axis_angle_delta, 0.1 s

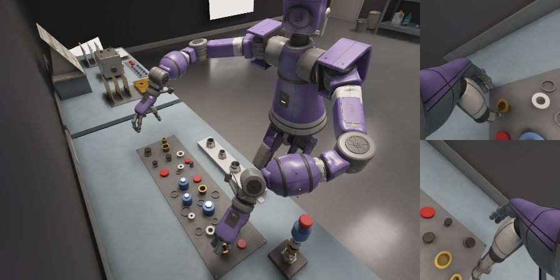R 590 -300 163, 0 0 -100, 98 18 0, 96, tips 15 -12 123, 23 106 124, 6 106 125, -10 40 66. L 598 309 83, 0 0 -100, -95 -31 0, 43, tips 15 -18 124, 24 -76 125, 6 -76 125, -10 -40 66. Base. Camera 814 573 789, -41 -64 -65, -83 55 -2

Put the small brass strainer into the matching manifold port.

right position: 0.0 0.0 0.0; thumb: 0.0 0.0 0.0; ring: 0.0 0.0 0.0
left position: 0.0 0.0 -1.3; rotation: -0.01 0.00 1.00 6.0; gripper: 4.6; thumb: 0.0 0.1 0.0; index: 0.0 -0.2 0.0; middle: 0.0 -0.1 0.0; ring: 0.0 0.0 0.0
base: 0.0 0.0 0.0
